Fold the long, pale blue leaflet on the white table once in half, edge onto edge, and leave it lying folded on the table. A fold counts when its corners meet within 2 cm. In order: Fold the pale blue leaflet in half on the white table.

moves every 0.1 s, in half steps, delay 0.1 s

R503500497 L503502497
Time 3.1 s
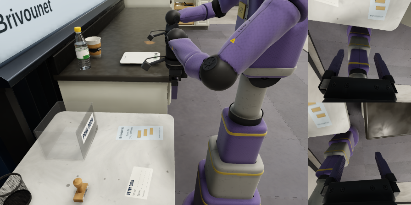C533 R518597486500600500507500600068e571544504 L516597413500600500507500600068e536554361

R487502477500486500500 L505502483
R462502444500466500500 L505500462
R439502413500448500500 L504502442
R427502397501434502500 L507504430
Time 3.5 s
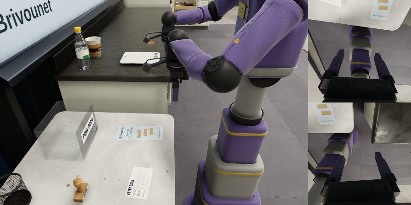C533 R510598475501600500483500599068e562549497 L516597406500600500507500600068e538553354

R423502393501424502500 L511502424
R423502393500416503500 L515502423
R428502399498414501500 L519502428
R437504410498412501500 L520502432
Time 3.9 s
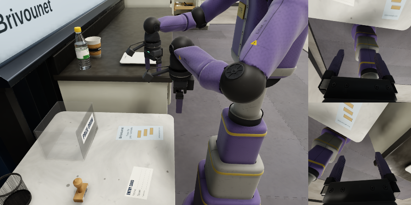C533 R493598453501600500430501571068e542549480 L518597390500600500507500600068e545549340

R448504424500414503500 L519502441
R458504439500422503500 L521502450
R468504454498432501500 L518502459
R478502469498442501500 L516502469
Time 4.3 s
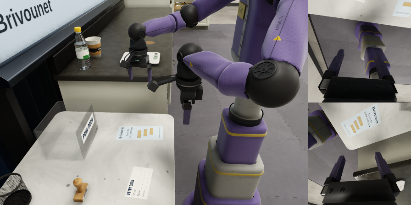C533 R483599438501600501402501519068e532544464 L522597378500600500507500600068e551543330

R489502483500462503500 L512502483
R498502494500484503500 L506500495
hold
hold
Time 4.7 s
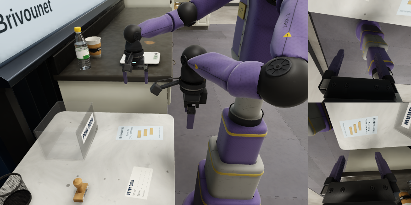C533 R480599436500600501400500501068e530542461 L523597375500600500507500600068e553542328

hold
L504502502
R505502503
R508502504
R508502504
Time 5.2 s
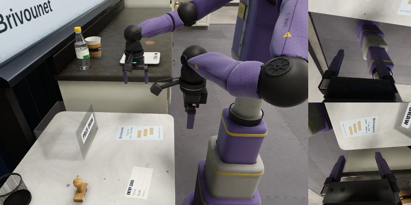C533 R481599436500600501400500502068e531542461 L523597375500600500507500600068e553542328

hold
hold
hold
R504506502 L501506502
R504514502e498512494 L501516502e497516503
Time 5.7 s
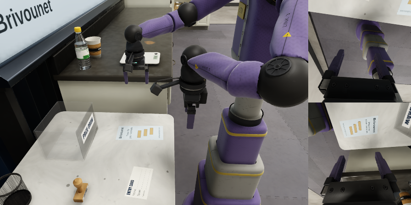C533 R481600436500600501400500502068e531543461 L523598375500600500507500600068e553542328

R504526502e499528496 L504526502e498530501
R503534503e497538497 L504534502e500540503
R503542503e498542494 L501542502e500546503
R504552502e498544491 L501552502e501550504
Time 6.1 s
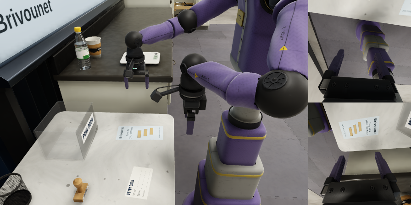C533 R481607436500600501400500502068e531551461 L523605375500600500507500600068e553550329

R504552502e498544491 L501554502e501550504
R504546502e498542494 L501546502e500546503
R504542502e496540495 L504542502e498544501
R504538502e496540498 L504540502e498542501
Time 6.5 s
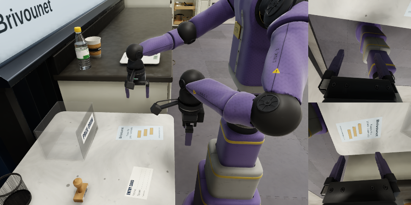C533 R481618436500600501400500502068e531561460 L523616375500600500507500600068e554561329

R504540502e497540497 L503540503e497542503
R504540502499500498500e496538495 L501540502e497542503
R504540502e495538497 L501540502e498542501
R503538500e496540498 L503540500e498542501
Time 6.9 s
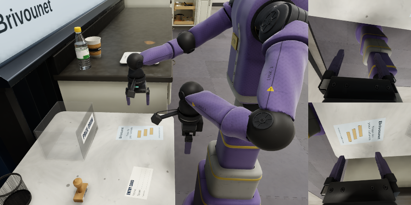C533 R481627436501600500400501502068e531571461 L523624375500600500507500600068e554570329

R503540503e497542500 L504542502e497544503
R503544503e497542500 L503544503e497546503
R504544502e497542500 L501542502e497546503
R503540500e497542500 L503542500e498544501
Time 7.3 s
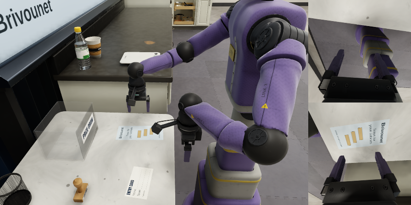C533 R481636436501600500400501502068e531581461 L523633375500600500507500600068e554580329

R504542502e497544500 L503544500e497544503
R503544503e497544500 L501544502e497544503
R503544503e496544498 L503544503e497546503
R503542500e497544500 L503542503e497546503
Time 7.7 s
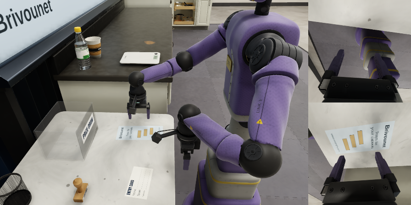C533 R481645436501600500400501502068e531591462 L523643375500600500507500600068e554590329

R504540502e496544501 L501540502e498546501
R503536503e497542503 L503536500e498544501
R503528503e495538504 L503528500e497538500
R503516500e497524500 L501518502e496526501
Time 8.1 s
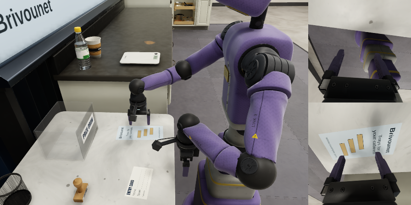C533 R481653436500600500400500502068e531601463 L524650375500600500507500600068e554599329

Le497512503
hold
hold
R503518503500500503500
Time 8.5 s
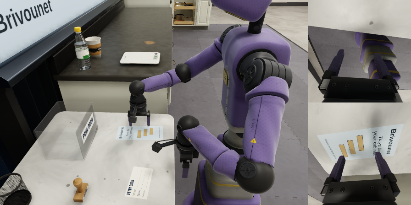C533 R481653436501600500400501502068e531603463 L523651375500600500507500600068e554600329

R503534503
R503542503
R503542503
R504536502
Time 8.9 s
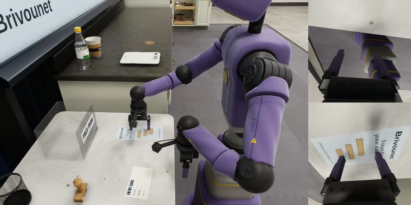C533 R481661436500600500400500502068e531604460 L523651375500600500507500600068e554600329

R504526502
R503514503
hold
hold
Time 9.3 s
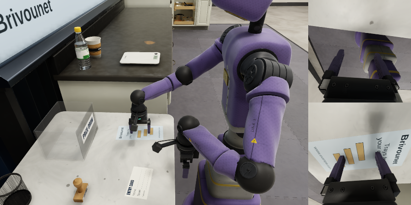C533 R481664436500600500400500502068e531604459 L524651375500600500507500600068e554600329

R503510503501500502490
R503510503501500502490
R503508503500500503490
R503508503498500501490
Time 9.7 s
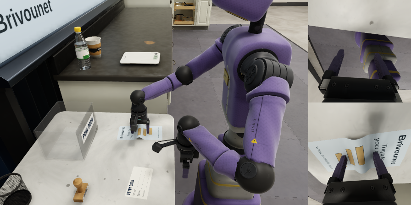C533 R481664436500600500400500502057e531604459 L523651375500600500507500600068e554601329

hold
R503510500501500502503
R504508502
R504504502
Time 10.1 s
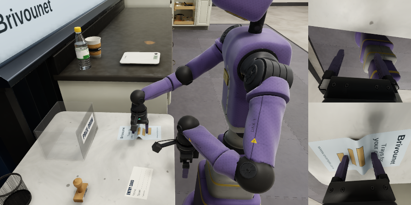C533 R481664436500600500400500502052e531604459 L523651375500600500507500600068e554601329

R504500502498500501490
R504500502498500501490
R503500500501500502490
R503500500501500502490
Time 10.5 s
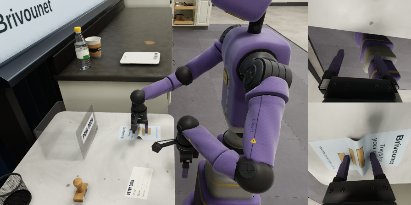C533 R481664436499600500400499502043e532604459 L523651375500600500507500600068e554600329

hold
hold
R503502503
hold
hold
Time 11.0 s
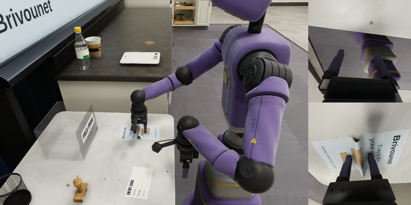C533 R481664436499600500400499502036e532604459 L523651375500600500507500600068e554600329

R504496502
R504492502500500500490
R503496503500500500490
R501500502500500500490
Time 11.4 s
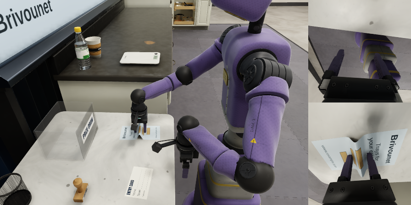C533 R481663437499600500400499502026e532604460 L523651375500600500507500600068e554600329

hold
R503498500500500500490
R504488502
R504478502498500501494
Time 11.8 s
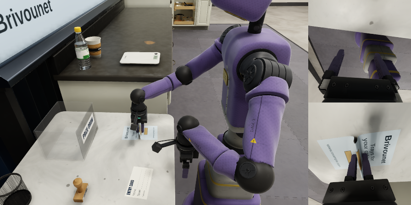C533 R481661436499600501400499502012e532604460 L523651375500600500507500600068e554600329

R503470503498500504494
R501462502499500508495
R496452501501500520500
R488444502500500531500
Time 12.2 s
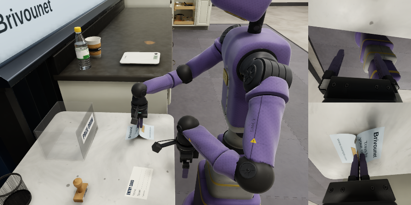C533 R481652436491600500400491502002e533605466 L523651375500600500507500600068e554600329

R483448501501500536500
R481458502501500533500
R488476502499500521500
R497494500499500508500
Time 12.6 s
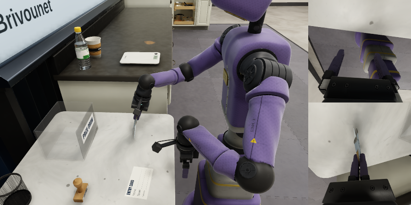C533 R477643437470595500405470501002e536606471 L523651375500600500507500600068e554600329

R501502502
hold
hold
hold
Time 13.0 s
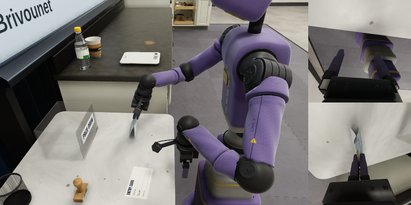C533 R477643437469595501405469501002e536606471 L523651375500600500507500600068e554600329

hold
hold
hold
R508520501499500506500
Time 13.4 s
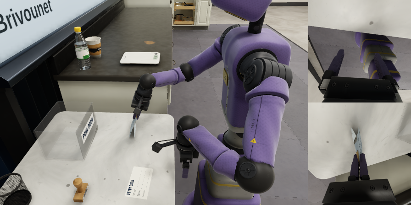C533 R477643437469595501405469501002e536606471 L523651375500600500507500600068e554600329

R516538500
R524546501499500493500
R527546501499500477500
R523542499500500469500
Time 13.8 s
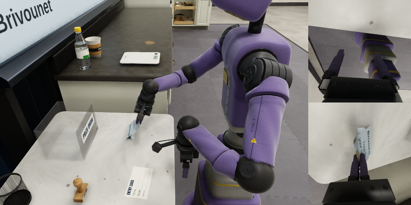C533 R481652436475597500403475502002e538608470 L523651375500600500507500600068e554600329

R518534500500500469500
R514524501499500470500
R511516501500500474500
R508506501500500484500
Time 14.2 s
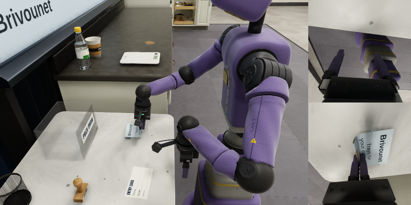C533 R484658436497600500400497502002e534606464 L523651375500600500507500600068e554600329

hold
hold
R503502503
R503502503500500500540
R504502502500500500540
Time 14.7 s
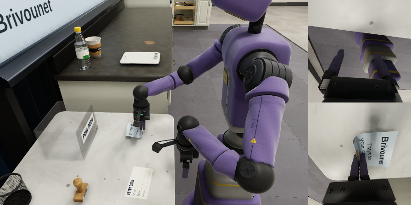C533 R484658436499600500400499502006e533606464 L523651375500600500507500600068e554600329

R506504501500500500540
R508504501500500500540
R511502501500500500533
R517502502
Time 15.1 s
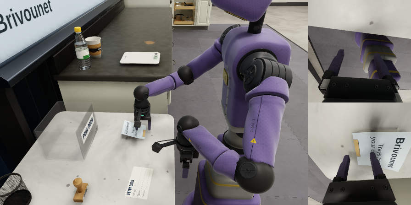C533 R485659436500600500400500502060e534606464 L523651375500600500507500600068e554600329

R524502501
R527496501
R525488503
R523472502
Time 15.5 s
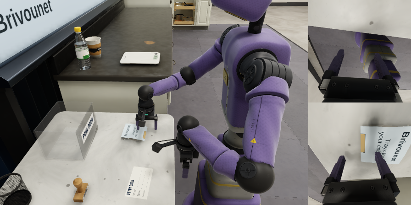C533 R490657436499600500400499502068e537609468 L523651375500600500507500600068e554600329

R518450506
R510428512
R504414517e479470525
R502422522e474458531
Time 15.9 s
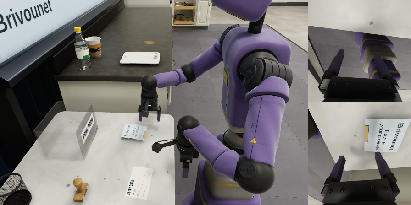C533 R493642438499600500400499502068e536606473 L523651375500600500507500600068e554600329

R502442522e477458532
R503468513e487472519
R502490506
hold
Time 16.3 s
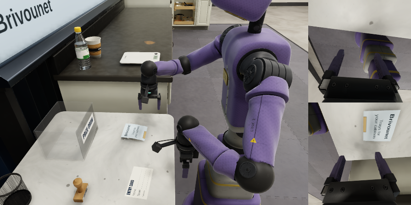C533 R493634441499600500400499502068e534600478 L523651375500600500507500600068e554600329

hold
R485508494497522503500e489490493
R466516489495546507500e485490484
R453524487494562508500
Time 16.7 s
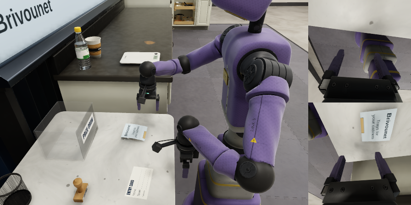C533 R489636440497600499402498518068e532599476 L523651375500600500507500600068e555600329

R447528486490572510500
R446532487490582513500
R447534489490590513500
R450536489490592513500
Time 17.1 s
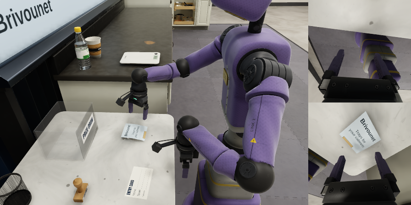C533 R476642437488599496430494571068e530601468 L523651375500600500507500600068e554600329

R455538493490590513500
R463536496490586513500
R472534500490578513500
R478530502492566509500
